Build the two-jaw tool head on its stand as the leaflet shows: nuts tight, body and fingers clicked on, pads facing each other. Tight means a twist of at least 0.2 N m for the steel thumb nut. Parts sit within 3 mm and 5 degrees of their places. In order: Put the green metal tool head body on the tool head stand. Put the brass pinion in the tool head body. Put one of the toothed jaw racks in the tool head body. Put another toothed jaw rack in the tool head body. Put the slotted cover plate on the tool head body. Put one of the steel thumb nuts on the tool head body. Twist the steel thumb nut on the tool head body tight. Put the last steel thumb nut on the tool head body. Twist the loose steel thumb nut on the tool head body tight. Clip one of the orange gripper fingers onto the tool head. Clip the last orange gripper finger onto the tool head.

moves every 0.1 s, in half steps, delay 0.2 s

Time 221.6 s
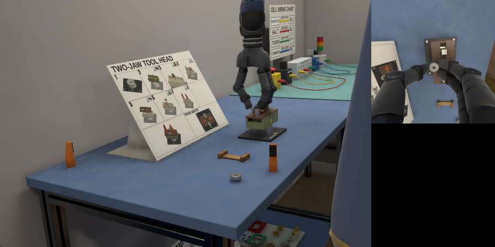C514 R549573569499600500578501437022t500477677i515521678m485521678e650457541

R497496496494468490500t500505499
R495498497493480487500
R496500498494492486500
hold
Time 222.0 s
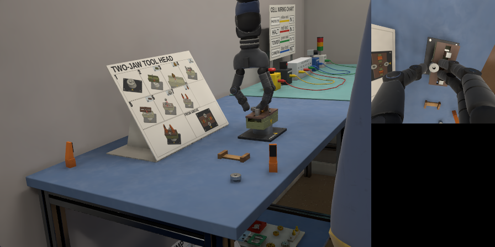C514 R548574569505600497590494457023t500476677i515521678m485521678e645455541

R499496497
hold
hold
hold
